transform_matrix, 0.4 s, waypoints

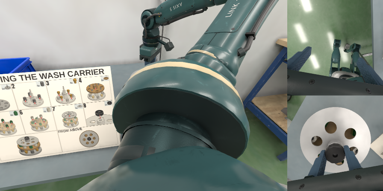R 184 -575 170, -1 0 -100, 17 99 0, 42. L 353 220 407, 0 0 -100, 0 -100 0, 110. Base. Head -72 42. Camera 55 -80 475, 23 -71 -67, -95 -31 0
right matrix: -0.985 0.171 -0.006 0.184 0.171 0.985 -0.002 -0.575 0.006 -0.003 -1.000 0.170; gripper: 0.042
left matrix: 1.000 0.001 -0.001 0.353 0.001 -1.000 0.000 0.220 -0.001 0.000 -1.000 0.407; gripper: 0.110
base: 0.000 0.000 0.000
head: -1.257 0.733

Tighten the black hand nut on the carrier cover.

right matrix: -0.988 0.154 -0.004 0.184 0.154 0.988 -0.009 -0.574 0.003 -0.009 -1.000 0.169; gripper: 0.052
left matrix: 1.000 0.001 -0.001 0.353 0.001 -1.000 -0.001 0.221 -0.001 0.001 -1.000 0.407
head: -1.255 0.733
